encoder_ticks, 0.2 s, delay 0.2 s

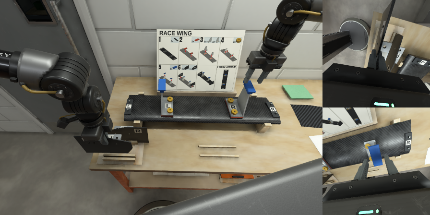R joints 123 58 -133 93 -76 17 -43, 491 -512 251, -1 0 -100, -28 -96 0, 46. L joints 105 13 -116 119 -64 6 87, 412 112 175, -6 1 -100, 96 -27 -7, 4. Torso joints 813. Base. Head -15 52. Camera 123 -20 682, 60 -16 -79, -25 -97 0
3450,2703,533,3106,1188,2238,1563,46,3241,2202,731,3406,1323,2116,3043,4,813,0,0,2048,1880,2640

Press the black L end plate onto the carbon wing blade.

3450,2705,533,3108,1189,2237,1563,46,3292,2211,742,3378,1310,2177,2914,0,814,0,0,2048,1880,2640
